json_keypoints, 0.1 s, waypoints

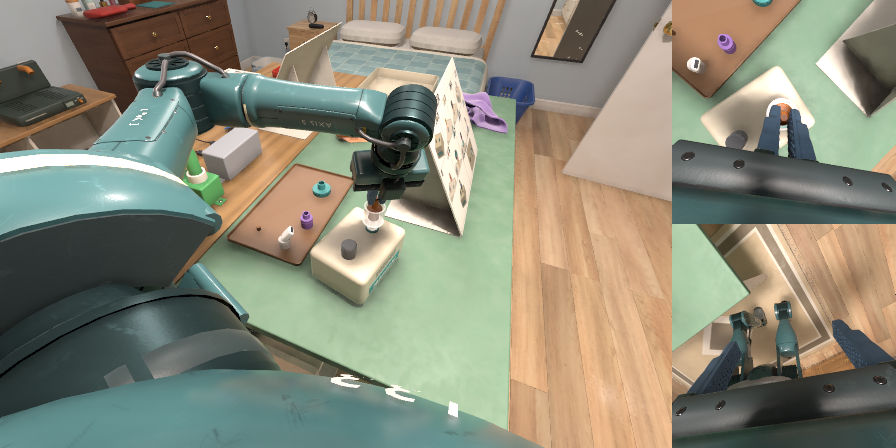R 303 -179 317, 0 0 -100, 0 -100 0, 110. L 447 296 175, 24 31 -92, 78 -62 -1, 10. Base. Head 44 45. Camera 88 56 535, 51 49 -71, 69 -72 0
{"right": {"points": [303.4, -179.3, 437.0, 303.4, -114.3, 317.0, 303.4, -244.3, 317.0]}, "left": {"points": [417.9, 258.8, 285.2, 458.7, 286.7, 174.8, 434.9, 305.8, 175.0]}, "base": [0.0, 0.0, 0.000], "head": [0.765, 0.792]}

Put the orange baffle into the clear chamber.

{"left": {"points": [418.8, 258.9, 279.9, 454.8, 289.9, 169.3, 438.8, 302.6, 169.5]}, "base": [-0.1, -0.2, 0.000], "head": [0.761, 0.792]}
